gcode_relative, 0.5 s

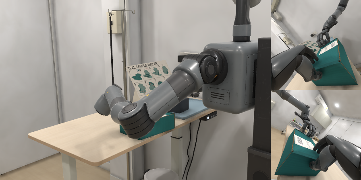R 497 -6 968, 20 49 -85, 33 78 53, 40, tips 16 17 124, 26 73 125, 6 73 125, -15 73 121. L 494 200 968, 23 -47 -85, -37 76 -53, 39, tips 16 -17 123, 26 -73 124, 6 -73 125, -15 -73 121. Base. Camera -587 1022 1392, 76 -61 -21, -63 -78 -3

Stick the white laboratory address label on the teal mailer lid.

T1 G91 G1 X60.4 Y9.1 Z-0.4 A0.0 B-0.2 C3.3 S23.3
T1 M100 (thumb) 1.0 2.5 -0.1
T2 G91 G1 X49.3 Y9.4 Z-0.1 A0.1 B-0.1 C3.1 S23.1
T2 M100 (thumb) 0.9 -3.5 0.2
